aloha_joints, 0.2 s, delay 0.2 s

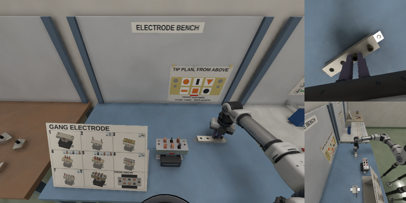R joints 71 89 -95 92 -91 85 30, 740 -231 43, 0 0 -100, -14 -99 0, 12. Torso joints 686. Base. Camera 253 23 630, 75 21 -63, 27 -96 0
[1.231, 1.554, -1.657, 1.601, -1.592, 1.485, 0.515, 0.11, 0.686, 0.000, 0.000, 0.000]

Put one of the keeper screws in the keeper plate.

[1.239, 1.585, -1.619, 1.626, -1.561, 1.522, 0.507, 0.00, 0.689, 0.000, 0.000, 0.000]
